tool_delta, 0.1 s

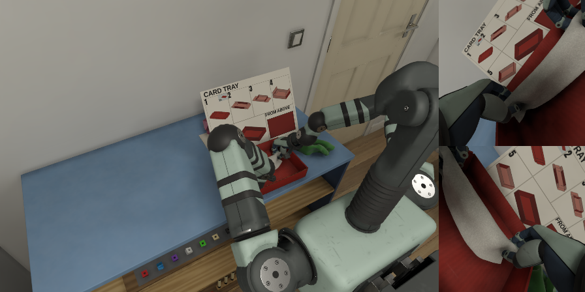R 243 870 809, 1 100 -2, -55 3 83, 2, tips 14 35 103, 18 51 106, 4 50 105, -11 44 102. L 68 868 720, -12 95 30, 35 33 -88, 2, tips 13 -36 102, 16 -51 105, 3 -50 104, -10 -47 103. Base. Camera 911, 0 71 71, 100 0 0

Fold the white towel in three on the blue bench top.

R500501499514499500498t502517492i499486495m500494498 L500500500497500500498t501484493i500512495m500504499r500500500 B500500500
